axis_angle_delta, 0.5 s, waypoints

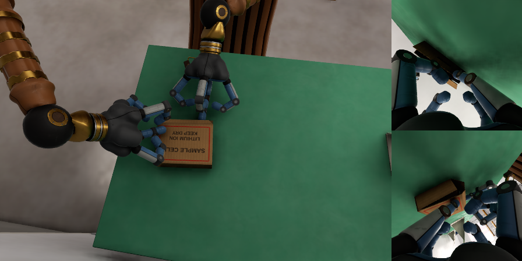R 590 -141 78, -37 54 -75, -42 62 66, 18, tips 0 -3 181, 34 0 133, 0 35 132, -34 0 132. L 517 -40 32, 82 -1 -57, -57 6 -82, 14, tips 0 0 178, 35 0 132, 0 -34 132, -34 0 132. Base. Camera 832 14 708, -37 -9 -93, -16 99 -3

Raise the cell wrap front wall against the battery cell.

right position: 0.0 0.0 0.7; gripper: 1.1; thumb: 0.0 0.6 -0.3; index: 0.0 0.0 0.0; middle: 0.0 0.0 0.0; ring: 0.0 0.0 0.1
left position: 0.2 0.0 0.0; gripper: 1.2; thumb: 0.0 -0.2 0.0; index: 0.0 0.0 0.0; middle: 0.0 0.0 0.0; ring: 0.0 0.0 0.0
base: 0.0 0.0 0.0
